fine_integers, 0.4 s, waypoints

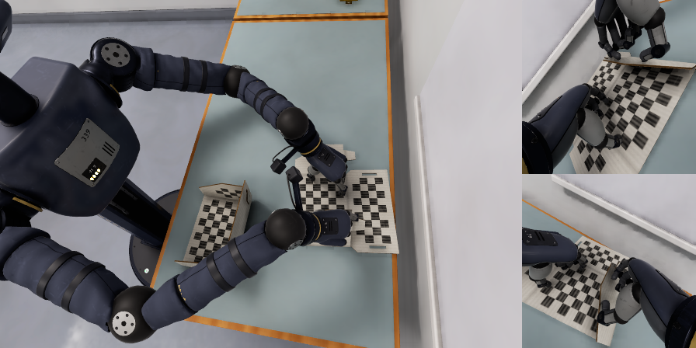R 661 72 59, -18 30 -94, 94 33 -7, 28, tips 16 16 107, 16 76 107, 6 43 74, -10 41 66, -21 39 60. L 633 177 16, 0 0 -100, -98 21 0, 48, tips 13 -4 123, 15 -90 124, 6 -44 75, -10 -40 66, -21 -39 59. Camera 685 -177 764, -28 39 -88, 93 34 -14
66087,7170,5850,-16354,-22833,-2010,2837,1644,1636,10676,1617,7638,10695,594,4307,7448,-990,4066,6630,-2089,3934,5964,63340,17738,1577,19779,-24376,-5,4774,1336,-407,12346,1541,-8980,12385,596,-4381,7470,-1016,-3988,6596,-2108,-3917,5925

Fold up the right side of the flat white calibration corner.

65780,9157,1859,-16896,-22287,-1743,2854,1694,1650,10671,1615,7750,10799,593,4298,7448,-998,4091,6624,-2060,3928,5972,63217,17909,262,19702,-24377,-171,4606,1150,-487,12364,1516,-8673,12426,598,-4382,7480,-1023,-4000,6562,-2075,-3915,5928
